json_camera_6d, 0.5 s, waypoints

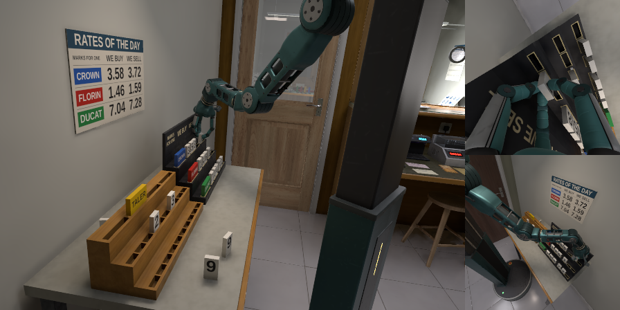R -148 -92 1331, -23 91 33, 34 40 -85, 10, tips 0 -11 151, 16 9 152, -9 5 150. Base. Camera 503, 7 -95 -31
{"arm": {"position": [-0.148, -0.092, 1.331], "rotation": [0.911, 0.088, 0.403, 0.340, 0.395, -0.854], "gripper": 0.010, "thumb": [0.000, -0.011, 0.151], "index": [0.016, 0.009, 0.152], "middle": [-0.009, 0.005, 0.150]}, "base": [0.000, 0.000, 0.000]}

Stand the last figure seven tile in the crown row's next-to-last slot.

{"arm": {"position": [-0.149, -0.094, 1.331], "rotation": [0.911, 0.089, 0.403, 0.339, 0.395, -0.854], "gripper": 0.032, "thumb": [0.000, -0.025, 0.153], "index": [0.022, 0.012, 0.153], "middle": [-0.022, 0.013, 0.152]}, "base": [0.000, 0.000, 0.000]}
